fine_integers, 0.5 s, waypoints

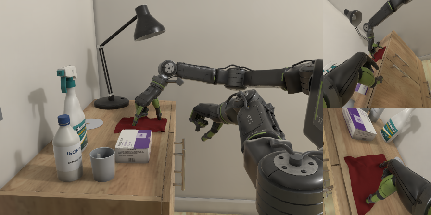R 610 -328 11, 3 -4 -100, 75 66 0, 73, tips 16 -12 123, 15 109 122, 7 43 75, -10 40 66, -21 39 59. L 416 -91 71, 34 -29 -89, -42 80 -42, 12, tips 15 -28 124, 15 -66 125, 6 -43 74, -10 -41 66, -21 -39 60. Camera 484 678 405, 6 -95 -32, -100 -7 0
60967,-32770,1148,12737,28226,-326,7308,1606,-1201,12256,1549,10871,12232,650,4342,7459,-961,4009,6588,-2103,3906,5946,41560,-9087,7089,-7270,27312,-5466,1180,1503,-2766,12431,1491,-6571,12530,644,-4321,7401,-980,-4056,6584,-2125,-3924,5958

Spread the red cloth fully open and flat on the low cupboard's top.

61017,-32718,993,12734,28220,-273,6703,1606,-601,12357,1529,10683,12329,651,4344,7471,-964,4014,6533,-2079,3898,5952,41572,-9093,7076,-7276,27320,-5460,1199,1511,-2777,12432,1476,-6567,12529,629,-4329,7396,-993,-4056,6529,-2069,-3943,5959
